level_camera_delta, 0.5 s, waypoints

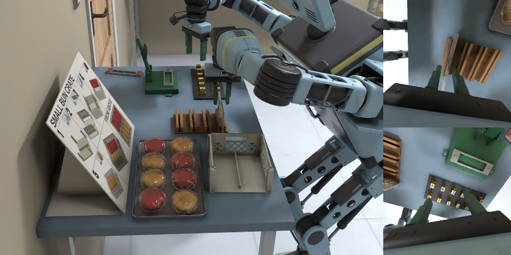R 21 608 1552, 0 100 0, -58 0 82, 75. L 102 672 1310, 0 100 0, -100 0 -5, 28. Base. Camera 756, 1 51 86, 100 -1 0

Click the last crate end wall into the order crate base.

R500500500 L500510500500500500500 B500500500
